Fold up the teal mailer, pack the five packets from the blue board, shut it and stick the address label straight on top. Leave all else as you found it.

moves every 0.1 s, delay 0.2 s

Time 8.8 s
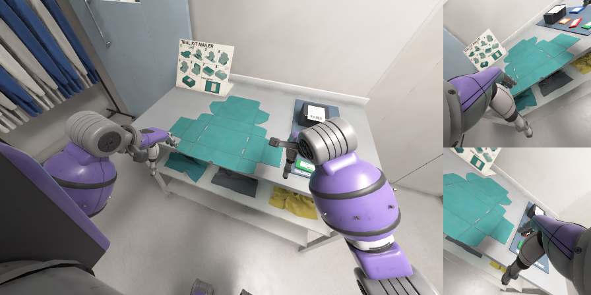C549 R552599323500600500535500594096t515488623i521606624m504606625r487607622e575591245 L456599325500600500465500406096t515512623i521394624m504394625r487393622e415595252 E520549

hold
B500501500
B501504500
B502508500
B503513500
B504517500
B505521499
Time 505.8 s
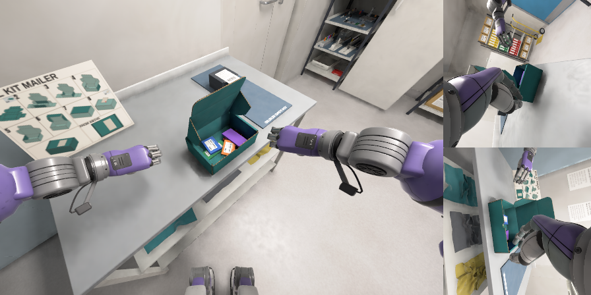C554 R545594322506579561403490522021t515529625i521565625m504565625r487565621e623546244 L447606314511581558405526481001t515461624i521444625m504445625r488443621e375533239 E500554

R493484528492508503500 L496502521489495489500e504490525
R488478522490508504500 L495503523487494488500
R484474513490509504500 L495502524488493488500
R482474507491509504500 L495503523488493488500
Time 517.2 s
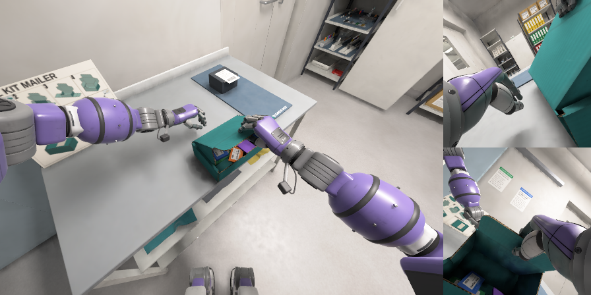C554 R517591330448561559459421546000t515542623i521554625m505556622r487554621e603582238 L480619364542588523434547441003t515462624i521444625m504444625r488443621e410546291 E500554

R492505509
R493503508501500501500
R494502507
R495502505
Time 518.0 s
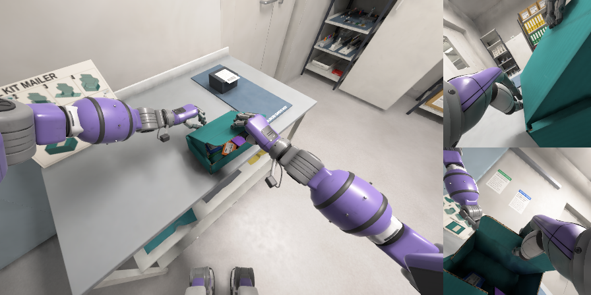C554 R511593336446558561461418543000t515542623i521554625m505555622r487554621e597586242 L480619364542588523434547441003t515462624i521444625m504444625r488443621e410546291 E500554

hold
R500502500506501505500
R500503500511502510500
R500503499513502512500
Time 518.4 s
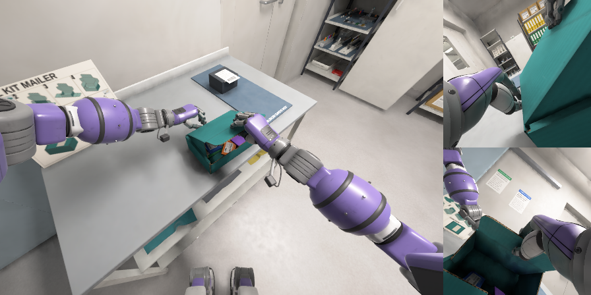C554 R511593336445557562462418542000t515542623i521554625m505555622r487554621e595588241 L480619364542588523434547441003t515462624i521444625m504444625r488443621e410546291 E500554

R500502500514501512500
R499501502514501512500
R498499503514501512500t504523489
R496497504513501512500
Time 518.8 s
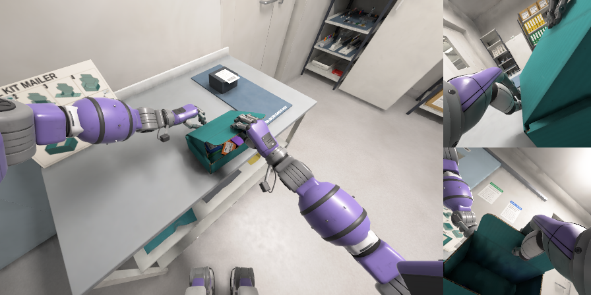C554 R511593336438531572480405523000t515542623i521554625m505556623r487555622e583596234 L480619364542588523434547441003t515462624i521444625m504444625r488443621e410546291 E500554

R495497506513500511500
R494497507512500510500e472508511
R495497506510500510500e473506512
R496497504506500506500
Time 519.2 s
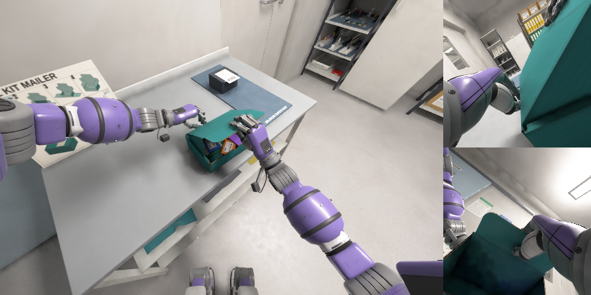C554 R510591338436509576493400507000t515542623i521554625m505556623r487555622e572601237 L480619364542588524434547441003t515462624i521444625m504444625r488443621e410546291 E500554

Rt504523490m500497498r502492497
R499500501501500501500
R499500501
hold
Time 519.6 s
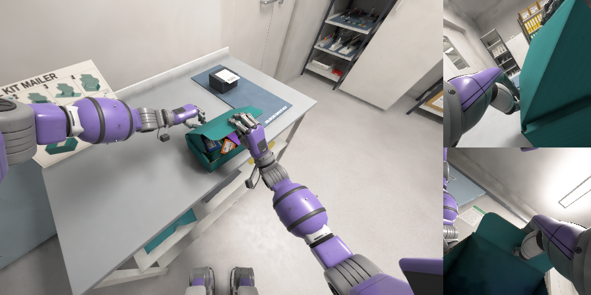C554 R509590340436500576500400500000t515542623i521554625m505556623r487555622e568601239 L479619364542588523434547441003t515462624i521444625m504444625r488443621e410546291 E500554

hold
R497499504503500503500t504519492i499486494r501493497
R495499506505500505500t503516493i499487495m500498499
R494499508505500505500t503514494i498488495m500499499 Li501500500
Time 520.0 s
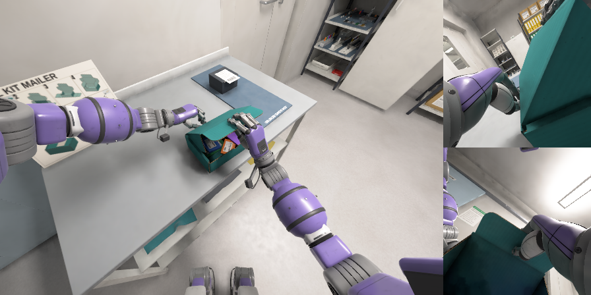C554 R508590340436496576503400496000t515542623i522554625m505556622r488555622e567602240 L479619364542588524434547441003t515462624i521444625m504444625r488443621e410546291 E500554

R493500508504500504500t503513495i498489495
R492501508503500503500t502511496i499489496r501493497
R492502508502500502500t503510497i500490497
R494502506501500501500
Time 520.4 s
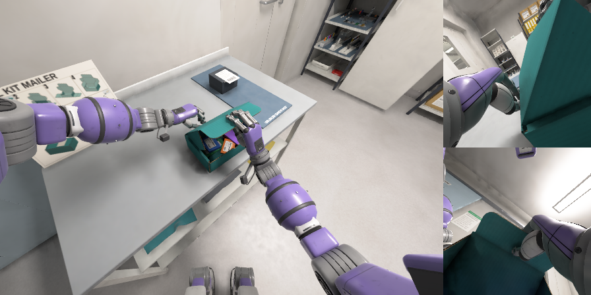C554 R506589342436488576508401491000t515542623i521555625m505557622r488556623e562602244 L479619365541588524434547441003t515463624i521445625m504444625r488443621e410546291 E500554

Rt502508497i498488495
hold
Li500499500
Rt503507498m499498500
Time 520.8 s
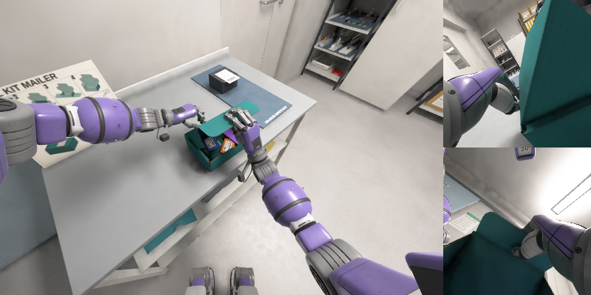C554 R506588343437486576509401489000t515543623i520555626m505557622r488556623e560602246 L479619365541588524434547441003t515463624i521445625m504444625r488443621e410546291 E500554

Ri500489496
hold
R495505504500500500500 Li501499501
R493505506500501501500
R492506508
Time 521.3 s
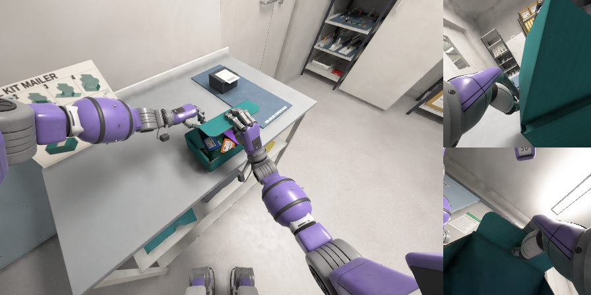C554 R506588343437485576509401489000t515543623i521556626m504557623r488556623e560602246 L479619365541588524434547441003t515463624i521444625m504444625r488443621e410546291 E500554

R493506508499501500500
R493506507
R493506507t500506498i499489496
Li501500500
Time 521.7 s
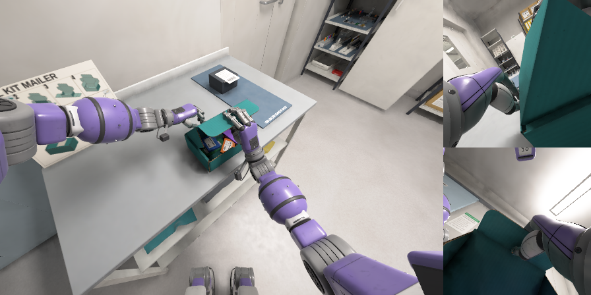C554 R504588345438483577511401487000t516543623i521556626m504558623r488557623e557601249 L479619365541588524434547441003t515463624i521444626m504444625r488443621e410546291 E500554

Rt500510496i500490496m501501500r500495498
hold
hold
R497505503 Li501500499
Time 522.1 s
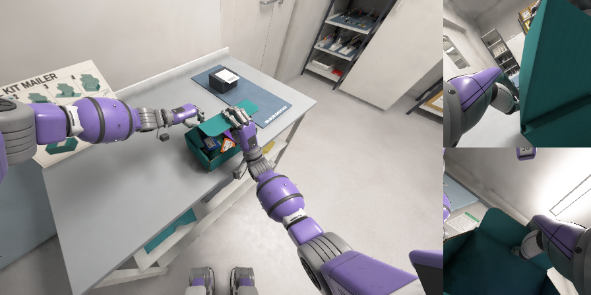C554 R503589346438483577510401487000t516544623i521557626m504559624r487558623e556601249 L479619365541588524434547441003t515463624i521444626m504444625r488443621e410546291 E500554

Rt501508497m500498500
hold
R498502502497500498500 Li501499500
R499500501496500497500
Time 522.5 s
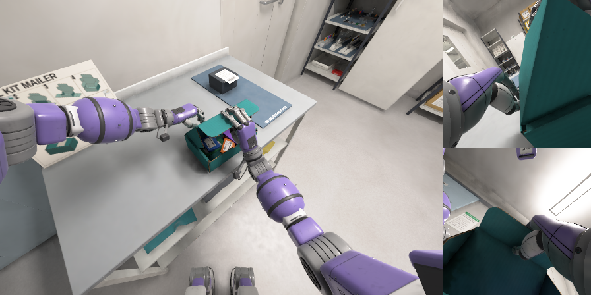C554 R503589346438484577510401487000t516545622i522558626m504559624r487558623e556601249 L479619365541588524434547441003t515463624i521444625m504444625r488443621e410546291 E500554

R501499499496500497500 Li501499501
R501498498496500497500i498488496r501493497
R501496499495500496500
R501495499493500495500
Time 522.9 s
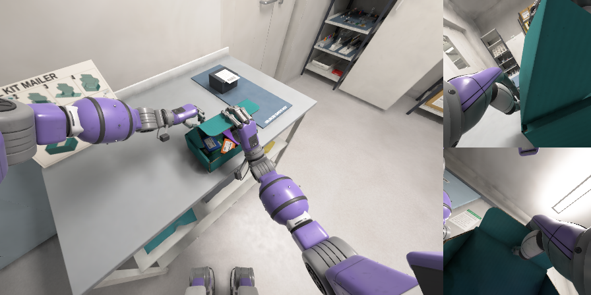C554 R504588345438490578506400492000t516544623i522557626m504559624r487557623e560602246 L479619364542588524434547441003t515463624i522444625m504444625r488443621e410546291 E500554

R499494501491500493500
R498493503489500491500
R497492504487500490500i500491497m500501500r501496498
R497493503487500490500 Li500499500
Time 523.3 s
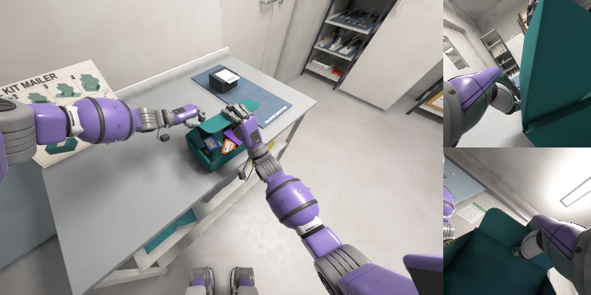C554 R503586346437507578495400505000t516543623i521556626m504558624r487557622e566601243 L480619364542588523434547441003t515463624i522444625m504444625r488443621e410546291 E500554

R497493503487500490500 Li499499500
R497494503487500490500
R497494504487500490500
R497494504487500490500
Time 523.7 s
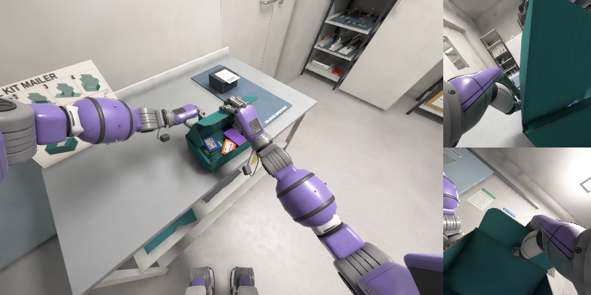C554 R502584347440532574480405525000t516543623i521556626m504559624r487557622e576598245 L480619364542588523434547441004t515463624i521444625m504444625r488443621e410546291 E500554

R497495504487500490500
R498495503488500490500
R499497502492500493500
Rt502511496i499490496r501497499
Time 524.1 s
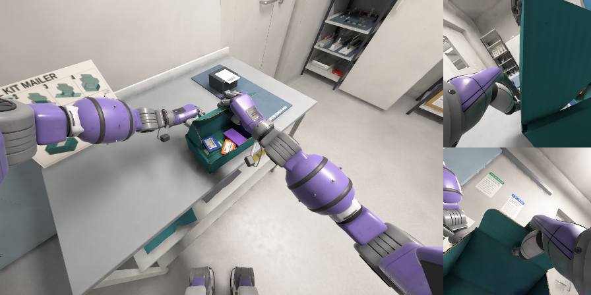C554 R501583348447553566467415542000t516543623i521556626m504559624r487556622e586590254 L480619364542588523434547441004t515463624i521444625m504444625r488443621e410546291 E500554

Li500501500
hold
Rt501508497i499492497r500498499
Rt500503499i500497499r500499500
Rt500499500i500501500r500501500
Rt500499500i500501500m500502500r500501500
Rt500498500i500502500m500503500r500502500
Rt500498500i500502500m500504500r500503500
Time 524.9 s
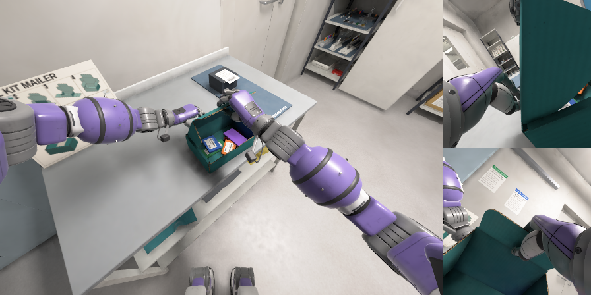C554 R501582348448556564465417544002t516541623i522558626m504560624r488558622e588588256 L480619364542588523434547441003t515463624i521444625m504444625r488443621e410546291 E500554

Rt500492500i500507499m500506500r500507500
Rt500486501i500512500m500512501r500509499
Rt499484501i500512500m500512501r500510499
Rt499488501m500508501r500509500
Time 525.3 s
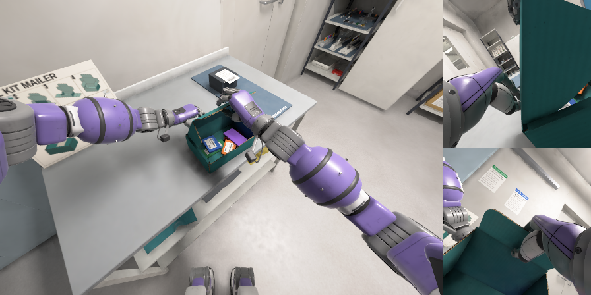C554 R501582348448556564465417544022t516531624i522567626m504570625r488566622e588588256 L480619364542588523434547441003t515463624i521444625m504444625r488443621e410546291 E500554

Rm500502500
Rt500497500m500498500r500502500
Rm500497500
hold
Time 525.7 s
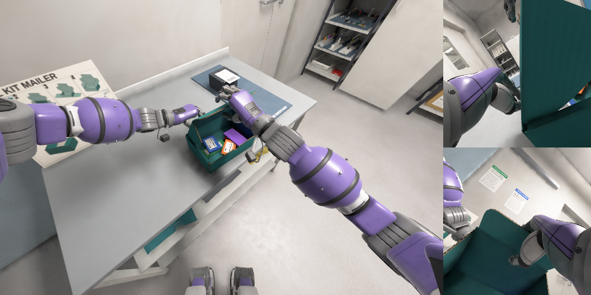C554 R501582348448556564465417544036t515522625i522572626m504574625r488572622e588588256 L480619364542588523434547441003t515463624i521444625m504444625r488443621e410546291 E500554

hold
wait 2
R501498498
R503496497
R504495496
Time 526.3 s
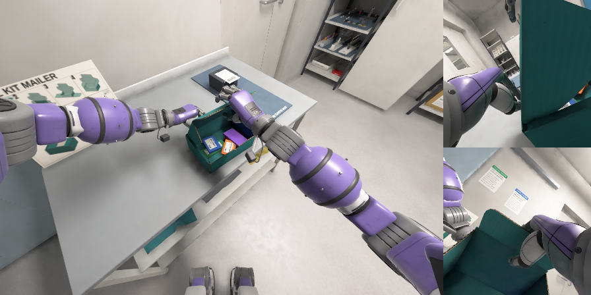C554 R501582348448556564465417544035t515522624i522572626m504572625r488572621e588588256 L480619364542588523434547441003t515463624i521444625m504444625r488443621e410546291 E500554

R504494495
R503494495
R503495496
R502497498
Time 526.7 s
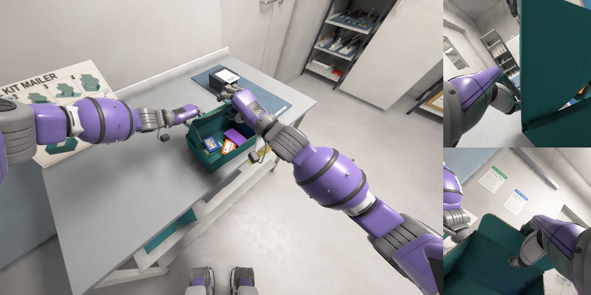C554 R503579346448556564465417544035t515522624i522572626m504572625r488572621e590587255 L480619364542588523434547441003t515463624i521444625m504444625r488443621e410546291 E500554

R501499499
hold
hold
R505493493
R510486486
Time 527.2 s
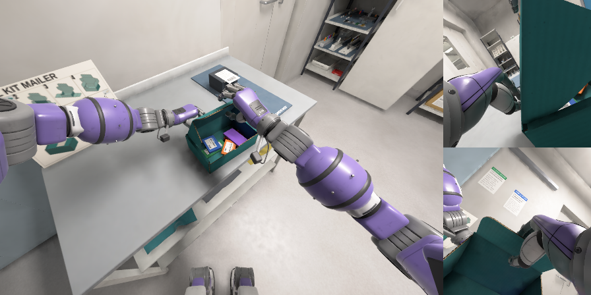C554 R504579346448556564465417544035t515522624i522572626m504572625r488572621e591587255 L480619364542588523434547441003t515463624i521444625m504444625r488443621e410546291 E500554

R513484483
R512484485
R508486488497500498500
R505488491493500495500
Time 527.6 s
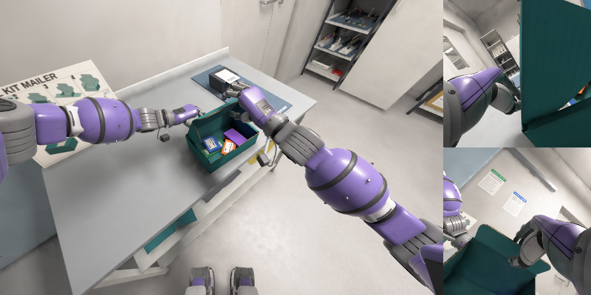C554 R508574340448556565465417544035t515522624i522572626m504572625r488572621e597584251 L480619364542588523434547441003t515463624i521444625m504444625r488443621e410546291 E500554

R501491495490500492500
R498494498488500490500
R497495499486500490500
R497494499486500490500
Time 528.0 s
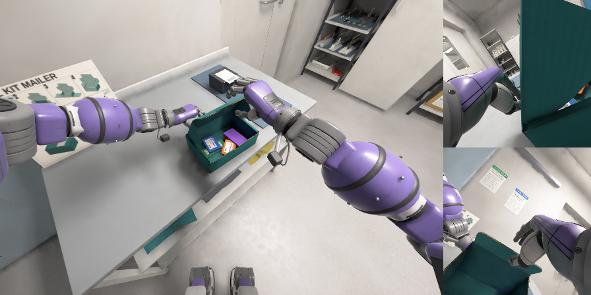C554 R509569337454567558458426552035t515522624i522572626m504572625r488572621e603575258 L480619364542588523434547441003t515463624i521444625m504444625r488443621e410546291 E500554

R497495499487500489500e499475531
R496495498486500489500
R496494499486501489500
R496494499486500489500
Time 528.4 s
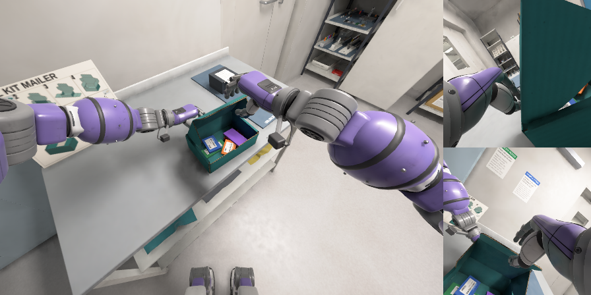C554 R508568335466584543448445566035t515522624i522572626m504572625r488572621e602565271 L480619364542588523434547441003t515463624i521444625m504444625r488443621e410546291 E500554

R496495499486500489500
R496495499487500489500
R496495499486500489500
R497495500487501490500
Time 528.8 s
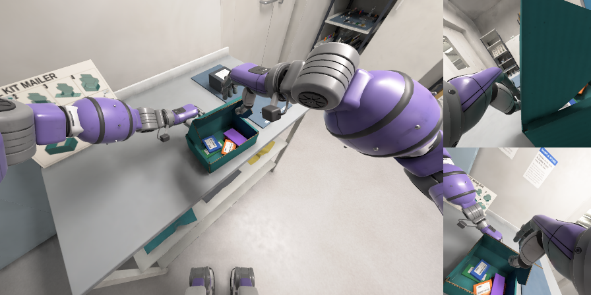C554 R508566334480595525442468575035t515522624i522572626m504572625r488572621e596557283 L480619364542588523434547441003t515463624i521444625m504444625r488443621e410546291 E500554

R498497500492501494500
hold
hold
hold
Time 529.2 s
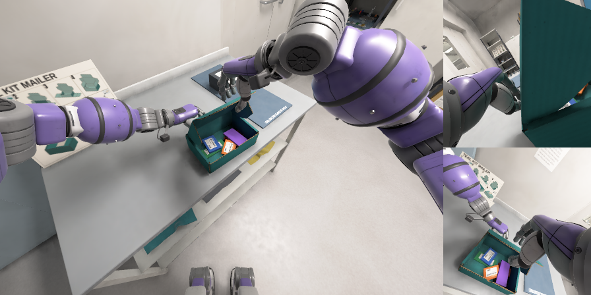C554 R507565333492599510440487579035t515522624i522572626m504572625r488572621e591553289 L480619364542588523434547441003t515463624i521444625m504444625r488443621e410546291 E500554

R498500503t500503500i499495499m500498500r500497500
R496501505t500505500i499493499m500496500r500495500
R495502506t500505500m500496500
R495502506t500505500i500496500m500496500r500495500
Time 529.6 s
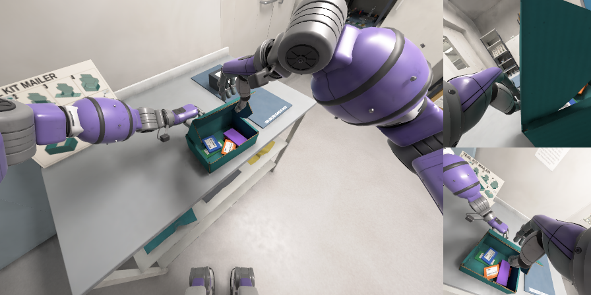C554 R506565334491599511440486579030t515524624i521568625m504570625r488570621e590553289 L480619364542588523434547441003t515463624i521444625m504444625r488443621e410546291 E500554

R496502506t500504500i500496500m500496500r500495500
R496503505t500504500m500496500r500495500
R497504504t500504500i500496500m500496500r500495500
R497506503t500504500i500496500m500496500r500495500
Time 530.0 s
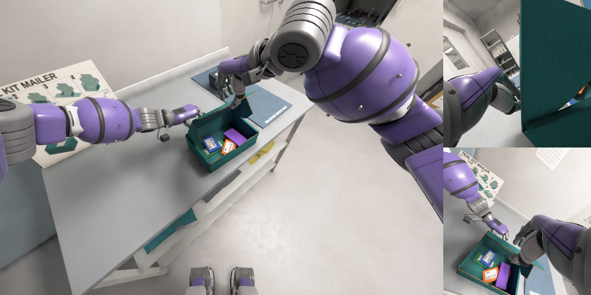C554 R504566337491599511440486579020t515529624i521563625m504566625r488564622e588553290 L480619364542588523434547441003t515463624i521444625m504444625r488443621e410546291 E500554

R498507502t500505500i500496500m500496500r500495500
R499507501t500505500i500496500m500496500r500496500
R501506500t500504500i500497500m500496500
R502505498t500501500i501500500m499500500
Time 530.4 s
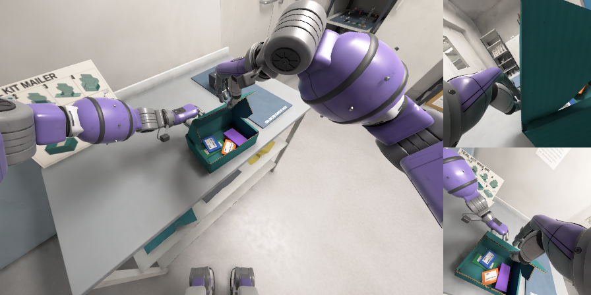C554 R503569338491599511440486579009t515535625i521558625m504560625r488558622e587555290 L480619364542588523434547441003t515463624i521444625m504444625r488443621e410546291 E500554

R503505496501500500500t500507498i500496499m500498500
R503505496t499501500i500499500m500498500
R503505496t500504499i500498500m500499500
R503504497500500501500t500504498i500498499m500499499r500496500
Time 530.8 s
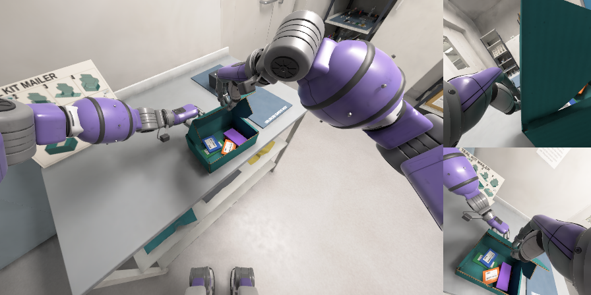C554 R504571337491599512440486578003t515539624i521556625m504558625r488557622e589556289 L480619364542588523434547441003t515463624i521444625m504444625r488443621e410546291 E500554

R502503498t500498500i500500501m500499500r499500500
Ri500501500r500501500
Rt500496502
hold
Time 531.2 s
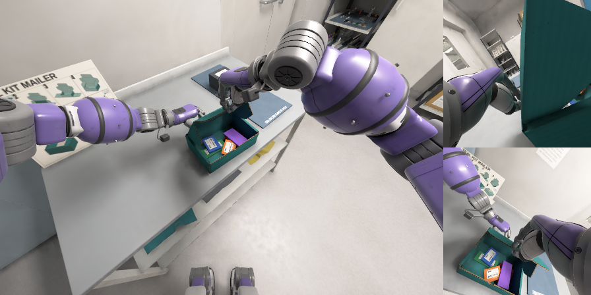C554 R505572336490599512440485578001t515540623i521555626m504557625r487555622e590557287 L480619364542588523434547441003t515463624i521444625m504444625r488443621e410546291 E500554

hold
R500502500
R500504500t500501499
R500505499
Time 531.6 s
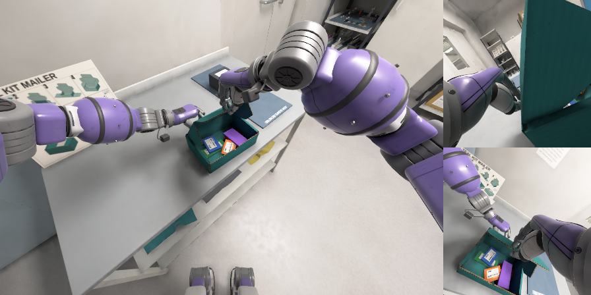C554 R505573336490599512440485578004t515537625i521556625m504556625r488557622e590557287 L480619364542588523434547441003t515463624i521444625m504444625r488443621e410546291 E500554

R500505499501500500500
R501506498502500501500
R503508497503500502500
R503509496504500503500t500503500m499500501
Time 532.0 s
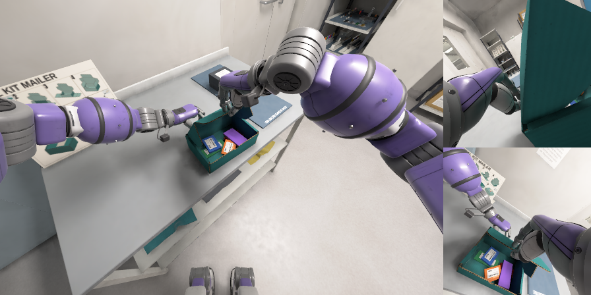C554 R505574335490599513440483578006t515536624i521556625m504556625r488557622e591558286 L480619364542588523434547441003t515463624i521444625m504444625r488443621e410546291 E500554

R503509496505500504500t500504500
R503509496506500505500
R504510496507500506500t500505499
R504510496508500507500t501506498
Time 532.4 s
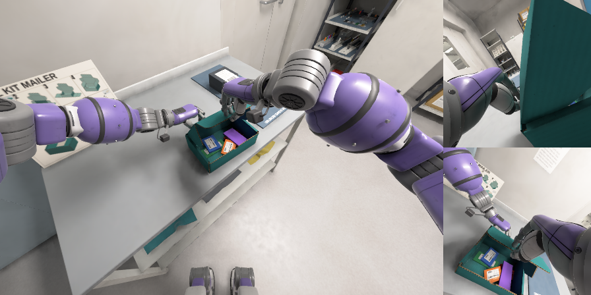C554 R507578333484596522441473576006t515535625i521556625m503556626r488557622e595562280 L480619364542588523434547441003t515463624i521444625m504444625r488443621e410546291 E500554

R503510497508500507500
R502511497509501507500t501507498m501499500
R502512498510501507500
R502512498510500508500t501508498
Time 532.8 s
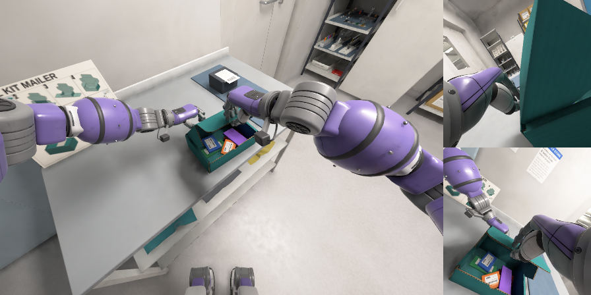C554 R508580332475591532445459573006t515535625i521556625m503556626r488557622e600567271 L480619364542588523434547441003t515463624i521444625m504444625r488443621e410546291 E500554

R502512498509500508500
R501513498509500508500
R501513498510500508500t500508497 Li501500500
R501513499510500507500t500509497m500498499
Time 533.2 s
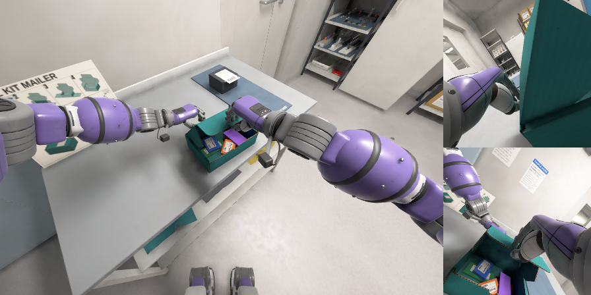C554 R508584331466582545450443566006t515536625i521556625m504557626r488557622e603573260 L479619364542588523434547441003t515463624i521444625m504444625r488443621e410546291 E500554

R500513500510500507500
R499513501510500508500m500497499
R499513501509500508500
R500513500509500508500m500496499
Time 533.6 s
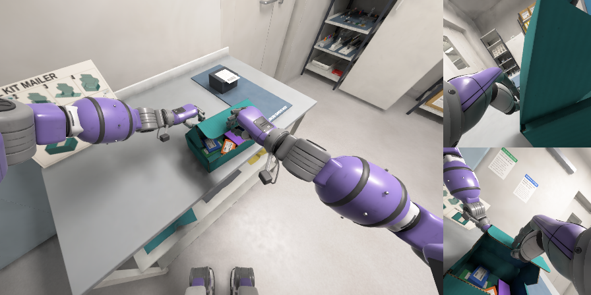C554 R508588331457571556457429556005t515537624i521556625m504558626r488557622e601581248 L479619364542588524434547441003t515463624i521444625m504444625r488443621e410546291 E500554

R500512500509500507500t500508498
R500509500506500504500m500495498
hold
Rm501494498
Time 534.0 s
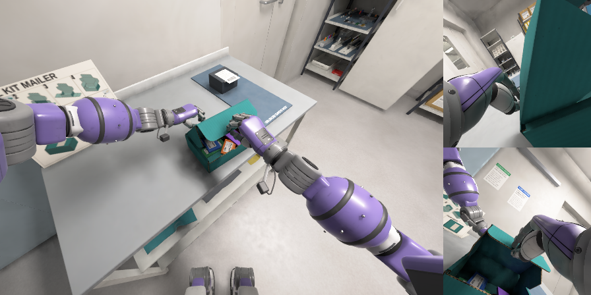C554 R508591331451559564464419547004t515539624i521556625m504558626r488557622e594589238 L479619364542588524434547441003t515463624i521444625m504444625r488443621e410546291 E500554

Rm501493498
R499502502500500501500
R498505503503500503500t501506498m500492497 Li499500500
R497509504507500506500
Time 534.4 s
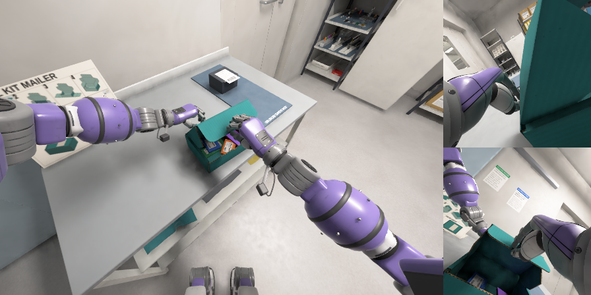C554 R508591331451558565464419546004t515538624i521556625m504558626r488557622e594590237 L479619364542588524434547441003t515463624i521444625m504444625r488443621e410546291 E500554

R496512504509500507500
R496513505509500508500
R496512505509501508500m501493497 Li501500500
R496512506509501507500
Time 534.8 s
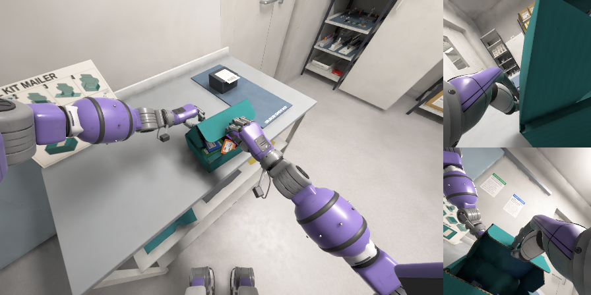C554 R507594333446545571472411536004t515538624i521556625m504556626r488557622e582597230 L479619364542588523434547441003t515463624i520444625m504444625r488443621e410546291 E500554

R496510506508500506500
R495509507507500506500m500496498e470508500
R495508507507500506500t500503500m500498499e471507502
R495508506507500505500t500501500e474505504
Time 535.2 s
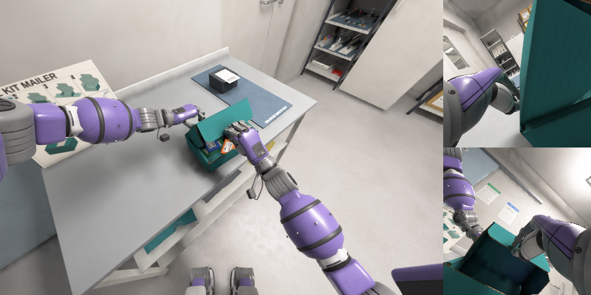C554 R505598335442531576481405525000t515542623i521556625m505552624r488557622e569602227 L479619364542588524434547441003t515463624i521444625m504444625r488443621e410546291 E500554

R496507506506500504500t500499500m499500500e480504506
R496505505504500504500m500501500e485502506
Rt500498500m500502501e491502504
R499501502t500497501m500503501
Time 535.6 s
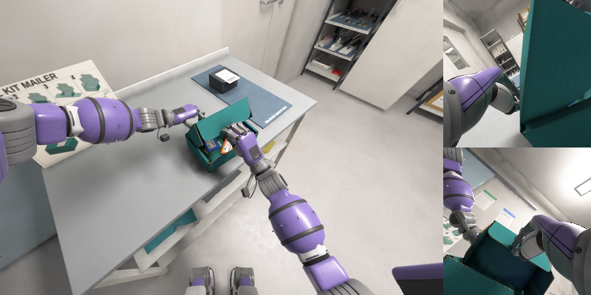C554 R504600337440520578488402516000t515542623i521556625m504552623r488557622e560604229 L479619364542588523434547441003t515463624i521444625m504444625r488443621e410546291 E500554

Rt500497501m500503502
Rt500497501m500503502
Rm500503502
Rm500503502
